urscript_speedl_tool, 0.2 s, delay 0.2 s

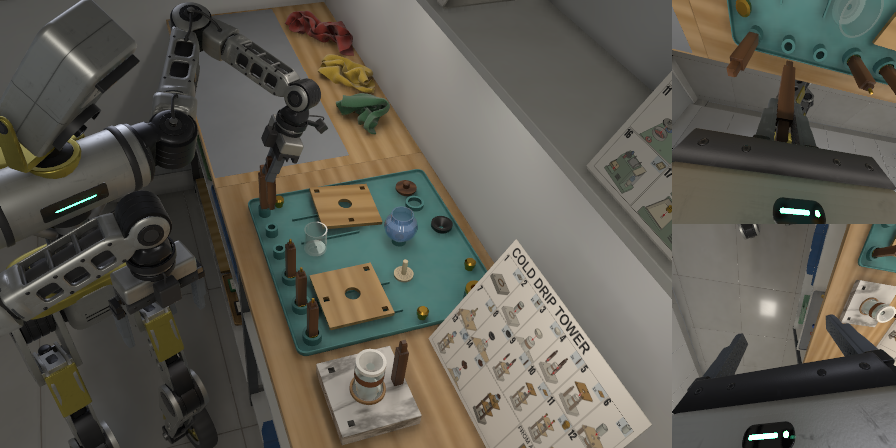R -230 844 658, 0 100 0, 77 0 63, 110. L -113 999 1198, -35 93 -10, 30 1 -95, 19. Base. Camera 1205, 3 69 72, 100 -4 0

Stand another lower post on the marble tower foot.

speedl(in_tool([0.000, 0.000, 0.000, 0.00, 0.00, 0.00]), a=5) # right
rq_move(0) # right
speedl(in_tool([-0.041, 0.234, -0.012, 0.00, 0.00, 0.00]), a=5) # left
rq_move(255) # left
set_base([0.000, 0.000, 0.00])
